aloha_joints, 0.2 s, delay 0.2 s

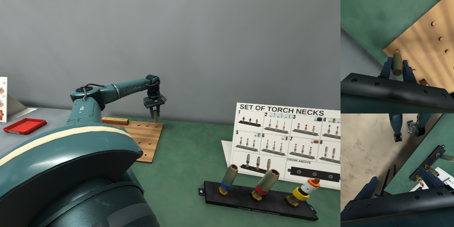R joints 114 48 -67 119 -53 115 -98, 300 -185 341, 0 0 -100, 0 100 0, 110. L joints 84 83 -83 76 -91 90 -107, 405 589 101, 0 1 -100, -98 18 0, 28. Torso joints 379. Base. Head 50 32. Camera 87 69 489, 55 65 -53, 77 -64 0
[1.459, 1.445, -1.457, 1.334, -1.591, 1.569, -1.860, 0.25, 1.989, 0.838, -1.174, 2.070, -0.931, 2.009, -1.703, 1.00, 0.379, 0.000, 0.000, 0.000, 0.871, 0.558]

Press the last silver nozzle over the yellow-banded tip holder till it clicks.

[1.463, 1.440, -1.448, 1.369, -1.594, 1.583, -1.821, 0.15, 1.989, 0.840, -1.174, 2.071, -0.931, 2.009, -1.705, 1.00, 0.379, 0.000, 0.000, 0.000, 0.870, 0.558]
